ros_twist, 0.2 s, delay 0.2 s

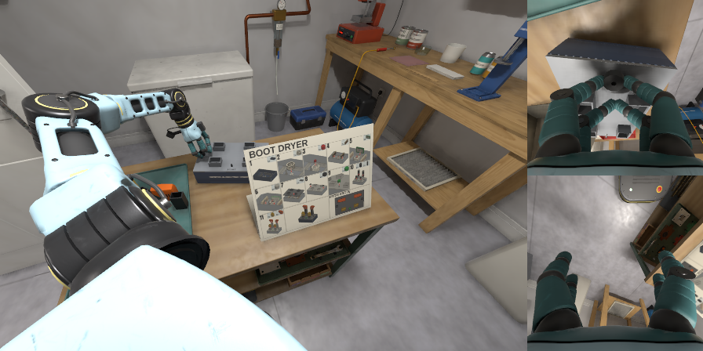R 382 -260 314, 0 0 -100, 0 100 0, 112, tips 19 -66 131, 19 66 131, -19 66 131, -19 -66 131. L 388 617 99, 19 -18 -97, 67 74 0, 20, tips 19 17 130, 19 -20 131, -19 -5 128, -19 6 128. Base. Head 42 48. Camera 111 53 604, 49 45 -74, 67 -74 0

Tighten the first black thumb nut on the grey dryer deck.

right_twist: {linear: {x: 0.000, y: 0.000, z: 0.000}, angular: {x: 0.00, y: 0.00, z: 0.00}}
right_gripper: {position: 0.112}
right_thumb: {thumb_x: 0.000, thumb_y: 0.000, thumb_z: 0.000}
right_index: {index_x: 0.000, index_y: 0.000, index_z: 0.000}
right_middle: {middle_x: 0.000, middle_y: 0.000, middle_z: 0.000}
right_ring: {ring_x: 0.000, ring_y: 0.000, ring_z: 0.000}
left_twist: {linear: {x: -0.012, y: -0.011, z: -0.001}, angular: {x: -0.02, y: 0.01, z: -0.70}}
left_gripper: {position: 0.006}
left_thumb: {thumb_x: 0.000, thumb_y: 0.000, thumb_z: 0.000}
left_index: {index_x: 0.000, index_y: 0.000, index_z: 0.000}
left_middle: {middle_x: 0.000, middle_y: 0.000, middle_z: 0.000}
left_ring: {ring_x: 0.000, ring_y: 0.000, ring_z: 0.000}
cmd_vel: {linear: {x: 0.000, y: 0.000}, angular: {z: 0.00}}
head: {pan: 0.00, tilt: 0.00}
